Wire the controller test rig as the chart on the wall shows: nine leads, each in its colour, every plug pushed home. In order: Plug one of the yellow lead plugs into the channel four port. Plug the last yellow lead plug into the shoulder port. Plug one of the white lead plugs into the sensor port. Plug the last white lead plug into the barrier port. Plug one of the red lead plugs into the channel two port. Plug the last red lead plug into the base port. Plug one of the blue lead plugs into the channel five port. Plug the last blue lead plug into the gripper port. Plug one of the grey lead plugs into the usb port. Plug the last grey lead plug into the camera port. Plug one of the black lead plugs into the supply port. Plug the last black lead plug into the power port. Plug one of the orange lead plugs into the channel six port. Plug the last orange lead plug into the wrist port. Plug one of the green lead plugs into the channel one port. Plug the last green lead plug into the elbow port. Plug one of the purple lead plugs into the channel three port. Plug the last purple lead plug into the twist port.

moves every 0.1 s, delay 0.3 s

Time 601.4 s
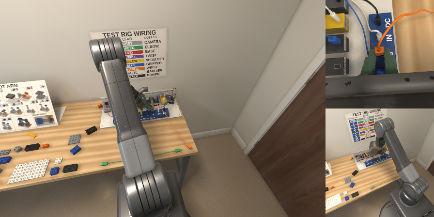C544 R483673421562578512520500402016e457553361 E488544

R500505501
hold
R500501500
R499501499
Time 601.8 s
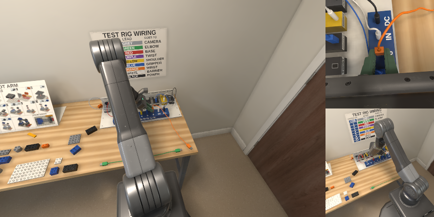C544 R483676420562578512519500402016e456555362 E488544

hold
R498500498
R499500497
R500500496
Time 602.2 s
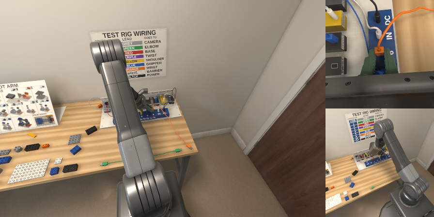C544 R483676421562577512519500402016e456556362 E488544

R501500496
hold
R502499497
R503499498
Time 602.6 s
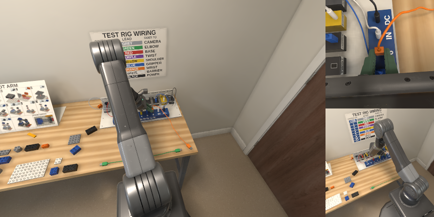C544 R483676420562577513520501402016e456555362 E488544

R503500499
R502500500
hold
R501500501
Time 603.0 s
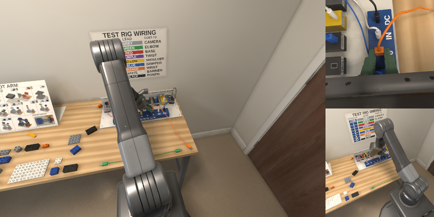C544 R483676420561578513520501402016e457555362 E488544

hold
R500500500
R500500499
R500501498
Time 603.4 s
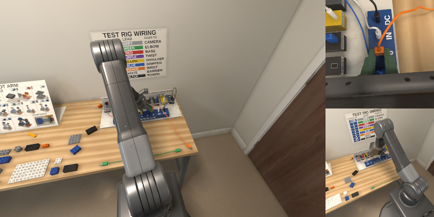C544 R483676420561578512519500402016e457555362 E488544

R501503498
R501505499
hold
hold
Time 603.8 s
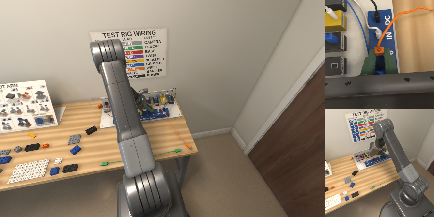C544 R483676420562578512520500402016e456556362 E488544

hold
R501504498
R501508498500500501500
R502511499499500502500
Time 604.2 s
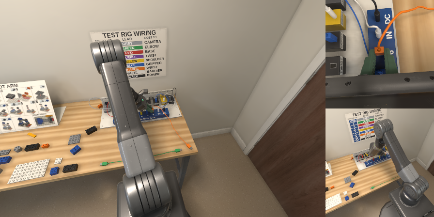C544 R483677420562578512519500402016e456556363 E488544

R503512499499500503500
R503510499
R502509499
R502505499499500500500
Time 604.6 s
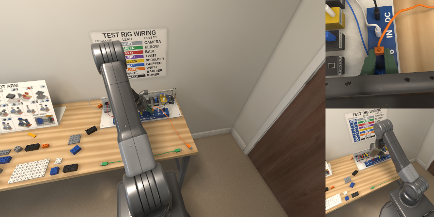C544 R483679421561578512519500402016e456557364 E488544

R501500499
R501499499500500500500
hold
hold
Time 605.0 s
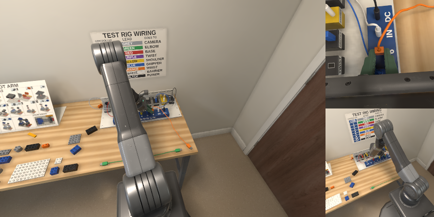C544 R483679420561578512519500402016e456557364 E488544

R501499499500500499515
R501499499500500499509
hold
hold
hold
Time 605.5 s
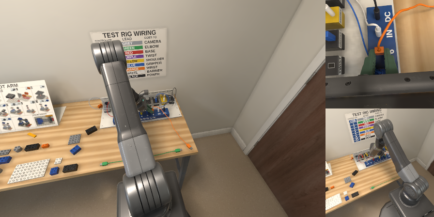C544 R483679420561578512519500402018e456557363 E488544

hold
hold
hold
hold
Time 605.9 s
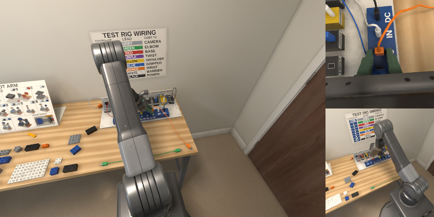C544 R483679420561578512519500402025e456557363 E488544

R500486498
R499469498
R498452500
R499444501499499500500
R507447494491494500500
R517459484482489499500
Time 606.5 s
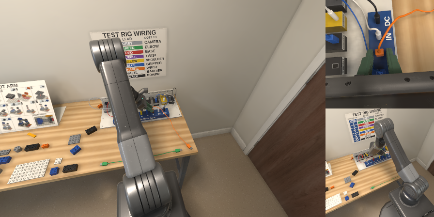C545 R483673420561578512520500402025e457553360 E488544

R526478474476484499500
R530495467472481500500
R531504466471480501500
R531506467471480502500
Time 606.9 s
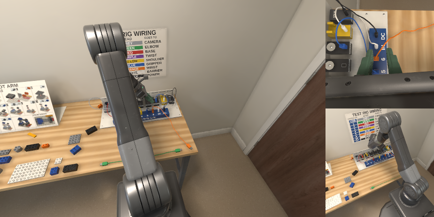C544 R486651418561579508528488405025e462540350 E488544

R530504468471480503500
R530502468470480505500
R529502467470480506500
R529503467471480507500
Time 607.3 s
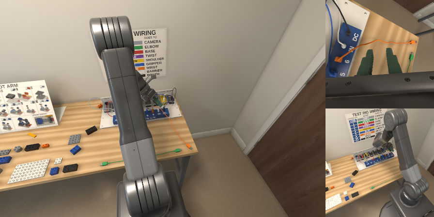C544 R499652404560580492553453430025e469536348 E488544

R529504468472480508500
R529505469472480510500
R528505469471481511500
R527505469472481512500
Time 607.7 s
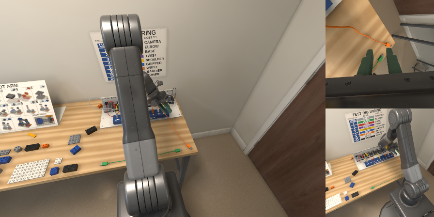C544 R513653388557577473575437480025e477535349 E488544

R528504468472482513500
R529505468472482514500
R529511469473482515500
R528519469474484515500
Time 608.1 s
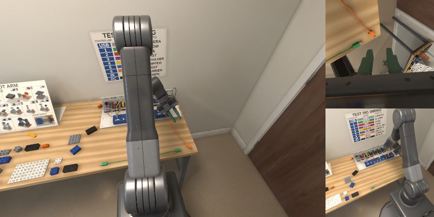C544 R525656375554572457584453527025e484537351 E488544

R522534474479487512500
R514546480485491509500
R507542489493495505500
R503529496
